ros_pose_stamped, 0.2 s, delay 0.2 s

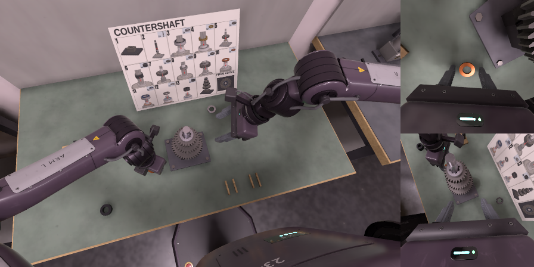R 413 -36 1040, 16 48 -86, 95 -31 0, 65. L 391 199 867, 0 0 -100, -62 -79 0, 56. Base. Camera 222 103 1577, 33 -13 -94, -26 -96 5
right_pose: {position: {x: 0.4127, y: -0.0356, z: 1.0398}, orientation: {x: -0.782, y: -0.565, z: -0.212, w: 0.154}}
right_gripper: {position: 0.0649}
left_pose: {position: {x: 0.3913, y: 0.1992, z: 0.8668}, orientation: {x: 0.945, y: -0.327, z: -0.001, w: 0.001}}
left_gripper: {position: 0.0562}
base: {forward: 0.0000, left: 0.0000, turn_left: 0.000}

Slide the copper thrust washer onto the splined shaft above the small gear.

right_pose: {position: {x: 0.4124, y: -0.0348, z: 1.0399}, orientation: {x: -0.782, y: -0.566, z: -0.212, w: 0.154}}
right_gripper: {position: 0.0661}
left_pose: {position: {x: 0.3914, y: 0.1995, z: 0.8669}, orientation: {x: 0.945, y: -0.327, z: -0.001, w: 0.001}}
base: {forward: 0.0001, left: 0.0000, turn_left: 0.000}
